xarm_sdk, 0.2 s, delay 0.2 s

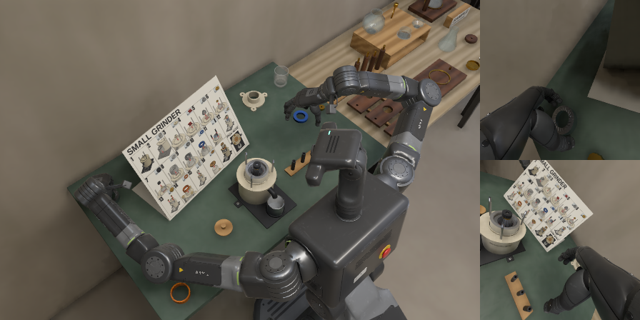R 408 -218 1002, 0 0 -100, 87 50 0, 86, tips 15 -4 124, 24 97 125, 6 97 125, -10 40 66, -22 39 59. L 695 401 821, 0 0 -100, -90 44 0, 73, tips 15 -3 124, 23 -91 125, 6 -91 125, -10 -40 66, -21 -39 60. Base. Camera -160 529 2078, 44 -37 -82, -65 -76 -1
right.set_servo_cartesian([407.9, -218.4, 1001.6, -180.0, -0.3, 119.9])
right.set_gripper_position(764)
right.move_thumb(14.6, -4.1, 124.3)
right.move_index(23.8, 96.9, 125.4)
right.move_middle(6.3, 97.5, 125.5)
right.move_ring(-9.7, 40.3, 66.1)
right.move_little(-21.6, 39.0, 59.3)
left.set_servo_cartesian([695.3, 401.5, 820.9, 179.9, 0.2, -116.1])
left.set_gripper_position(646)
left.move_thumb(15.1, -2.8, 124.4)
left.move_index(23.4, -90.9, 125.3)
left.move_middle(6.2, -90.5, 125.4)
left.move_ring(-9.7, -40.2, 65.9)
left.move_little(-21.4, -39.3, 59.6)
base.move(0.0, 0.0, 0.0)

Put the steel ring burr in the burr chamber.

right.set_servo_cartesian([408.0, -218.5, 1001.5, -180.0, -0.3, 119.9])
right.set_gripper_position(769)
right.move_thumb(14.7, -4.9, 124.3)
right.move_index(23.8, 97.1, 125.4)
right.move_middle(6.2, 97.7, 125.5)
right.move_ring(-9.8, 40.2, 65.4)
right.move_little(-21.4, 39.0, 59.3)
left.set_servo_cartesian([695.2, 401.5, 820.8, 179.8, 0.2, -116.1])
left.set_gripper_position(507)
left.move_thumb(15.3, -10.5, 124.4)
left.move_index(23.4, -81.8, 125.3)
left.move_middle(6.1, -81.4, 125.4)
left.move_little(-21.2, -39.3, 59.7)
base.move(0.1, 0.1, 0.0)
